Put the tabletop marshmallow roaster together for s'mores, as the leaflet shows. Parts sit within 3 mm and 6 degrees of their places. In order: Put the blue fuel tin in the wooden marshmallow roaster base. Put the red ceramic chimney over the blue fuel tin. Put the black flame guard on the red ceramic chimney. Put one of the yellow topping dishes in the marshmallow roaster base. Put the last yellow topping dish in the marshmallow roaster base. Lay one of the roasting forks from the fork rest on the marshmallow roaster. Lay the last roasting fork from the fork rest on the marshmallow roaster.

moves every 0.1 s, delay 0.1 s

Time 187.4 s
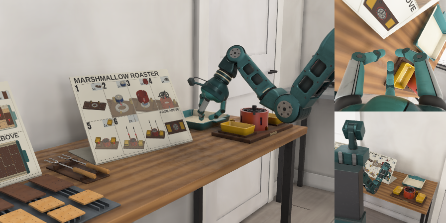C511 R537568606476587544565481574028t500478652i519511652m481511652e598552552

R512477497479531505500
R510477498481528504500
R507480499485522504500
R505485499490515503500
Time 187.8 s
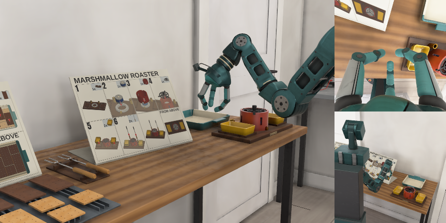C511 R541559604484595525590504543028t500478652i519511652m481511652e597549557

R503491500495509501500
R501496500498504500500
hold
hold
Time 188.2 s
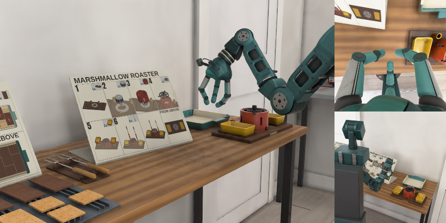C511 R542556604485597520595508531028t500478652i519511652m481511652e597547560

hold
B502500503
B506500511
B513500523
R498501499 B521501537
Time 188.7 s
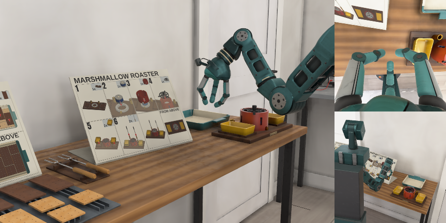C511 R540556603484597520594508533028t500478652i519511652m481511652e595547560

B528501550
R496502499 B534502561
B539503569
B543503576
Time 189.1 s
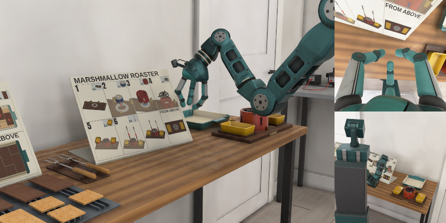C511 R516556591482597517588508546028t500478652i519511652m481511652e580547557

R499500499 B545504580
B547504583
R499500499500499500500 B549504584
B548504582
